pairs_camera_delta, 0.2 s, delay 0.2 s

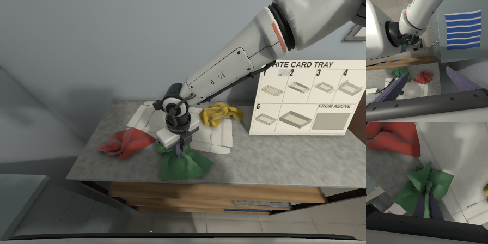R -12 120 486, 0 66 75, 78 -47 41, 12. L -303 -42 56, 0 66 75, -100 0 0, 128. Base. Head 0 49. Camera 1355, 0 -66 -75

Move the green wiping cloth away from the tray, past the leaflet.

R: position x=+0 y=+0 z=+0 rotation rx=+0.0 ry=+0.0 rz=-0.1 grip=-8 | base forward=+0 left=+0 turn_left=+0.0 | head pan=+0.2 tilt=-0.1
